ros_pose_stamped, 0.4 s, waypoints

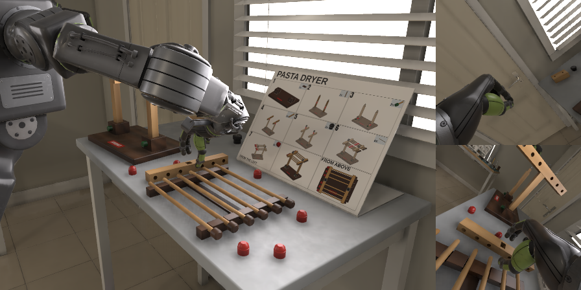R 357 -282 50, 8 28 -96, 26 92 30, 48, tips 15 16 124, 24 78 125, 7 79 125, -10 40 66, -21 39 60. L 471 349 338, 40 -14 -91, -85 31 -42, 0, tips 14 -45 124, 17 -53 125, 6 -45 63, -10 -43 56, -22 -42 51. Base. Camera -296 -926 401, 72 61 -33, 65 -76 0
right_pose: {position: {x: 0.3574, y: -0.2818, z: 0.0504}, orientation: {x: 0.135, y: 0.980, z: 0.148, w: 0.020}}
right_gripper: {position: 0.0476}
right_thumb: {thumb_x: 0.0151, thumb_y: 0.0156, thumb_z: 0.1238}
right_index: {index_x: 0.0238, index_y: 0.0780, index_z: 0.1252}
right_middle: {middle_x: 0.0065, middle_y: 0.0786, middle_z: 0.1247}
right_ring: {ring_x: -0.0098, ring_y: 0.0404, ring_z: 0.0662}
right_little: {little_x: -0.0214, little_y: 0.0387, little_z: 0.0599}
left_pose: {position: {x: 0.4713, y: 0.3489, z: 0.3375}, orientation: {x: -0.558, y: 0.801, z: -0.176, w: 0.125}}
left_gripper: {position: 0.0000}
left_thumb: {thumb_x: 0.0138, thumb_y: -0.0446, thumb_z: 0.1240}
left_index: {index_x: 0.0169, index_y: -0.0528, index_z: 0.1255}
left_middle: {middle_x: 0.0061, middle_y: -0.0447, middle_z: 0.0630}
left_ring: {ring_x: -0.0100, ring_y: -0.0434, ring_z: 0.0557}
left_little: {little_x: -0.0218, little_y: -0.0417, little_z: 0.0510}
base: {forward: 0.0000, left: 0.0000, turn_left: 0.000}

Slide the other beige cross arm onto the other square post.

right_pose: {position: {x: 0.3580, y: -0.2774, z: 0.0466}, orientation: {x: 0.134, y: 0.980, z: 0.149, w: 0.019}}
right_gripper: {position: 0.0410}
right_thumb: {thumb_x: 0.0151, thumb_y: 0.0206, thumb_z: 0.1238}
right_index: {index_x: 0.0237, index_y: 0.0730, index_z: 0.1252}
right_middle: {middle_x: 0.0065, middle_y: 0.0746, middle_z: 0.1247}
right_ring: {ring_x: -0.0098, ring_y: 0.0405, ring_z: 0.0660}
right_little: {little_x: -0.0211, little_y: 0.0391, little_z: 0.0595}
left_pose: {position: {x: 0.4715, y: 0.3486, z: 0.3375}, orientation: {x: -0.558, y: 0.801, z: -0.176, w: 0.126}}
left_thumb: {thumb_x: 0.0172, thumb_y: -0.0662, thumb_z: 0.1143}
left_index: {index_x: 0.0207, index_y: -0.0305, index_z: 0.1146}
left_middle: {middle_x: 0.0061, middle_y: -0.0444, middle_z: 0.0632}
left_ring: {ring_x: -0.0102, ring_y: -0.0431, ring_z: 0.0556}
left_little: {little_x: -0.0213, little_y: -0.0412, little_z: 0.0514}
base: {forward: 0.0001, left: 0.0002, turn_left: 0.000}
